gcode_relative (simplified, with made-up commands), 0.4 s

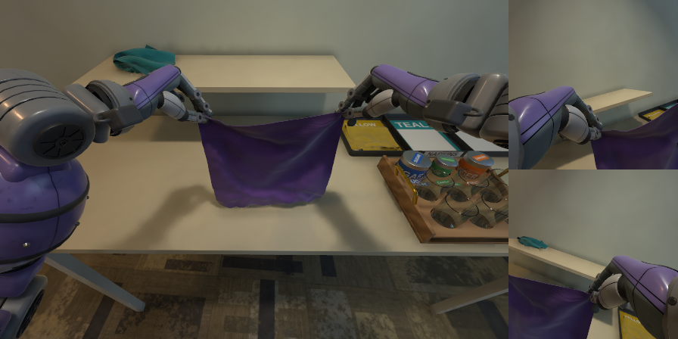R 507 -165 1092, 41 39 -83, 89 3 45, 0, tips 14 53 121, 22 56 127, 5 35 118, -10 43 56. L 512 95 1092, 41 -49 -77, -87 5 -49, 0, tips 15 -40 125, 24 -49 125, 7 -48 126, -10 -43 56. Base. Head 0 46. Camera 173 0 1295, 70 0 -72, 0 -100 0

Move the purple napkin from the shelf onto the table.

T1 G91 G1 X30.7 Y-0.3 Z-23.1 A0.0 B0.3 C-0.1 S0.0
T2 G91 G1 X30.9 Y-0.6 Z-23.8
